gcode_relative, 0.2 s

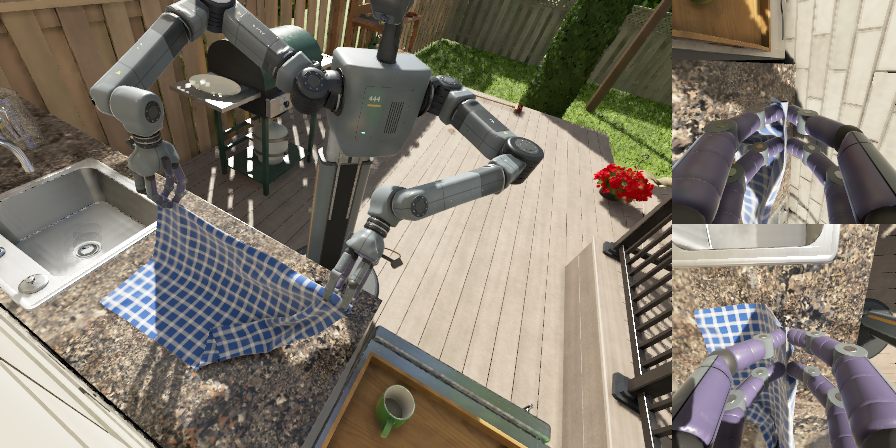R 246 -664 229, 0 0 -100, -70 71 -1, 0, tips 22 -6 176, 22 12 177, -22 11 177, -22 -7 176. L 645 -264 229, 56 -57 -60, 42 -42 80, 0, tips 22 9 177, 22 -10 177, -22 -8 177, -22 12 177. Camera 1010 -460 864, -66 28 -69, 26 96 14

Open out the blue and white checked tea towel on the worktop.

T1 G91 G1 X21.2 Y-19.3 Z30.4 A-2.7 B-3.0 C0.2 S0.1
T2 G91 G1 X21.6 Y-18.5 Z30.6 A-5.1 B-5.1 C0.2 S0.0
